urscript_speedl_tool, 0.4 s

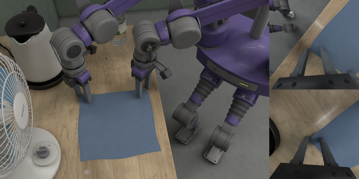R -177 748 514, 2 100 -1, 79 -2 -61, 37. L 22 748 538, -2 100 -1, -61 -2 -79, 36. Camera 761, -1 81 59, 100 1 0

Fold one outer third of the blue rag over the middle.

speedl(in_tool([0.006, 0.013, 0.000, 0.01, 0.01, -0.02]), a=5) # right
rq_move(212) # right
speedl(in_tool([-0.007, 0.017, 0.001, 0.00, 0.02, 0.00]), a=5) # left
rq_move(198) # left
